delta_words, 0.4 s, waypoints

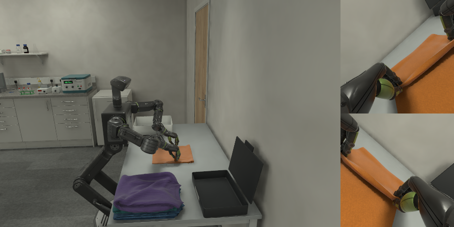R 26 819 1533, 24 97 4, 96 -24 15, 0, tips 13 40 124, 22 51 126, 2 50 125, -12 47 121, -27 49 110. L 24 820 1746, 24 97 -1, -97 24 8, 0, tips 15 -37 125, 22 -52 126, 3 -52 127, -13 -47 122, -28 -49 110. Base. Camera 852, -1 30 95, 100 2 0

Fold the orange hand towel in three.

R left 4 down 7 near 3 ccw 1 tipleft 2t507539478i496475487m504490494l500501500 L left 5 down 4 near 3 tipleft 2t506460478i497522489m502514492r500500500l500500500
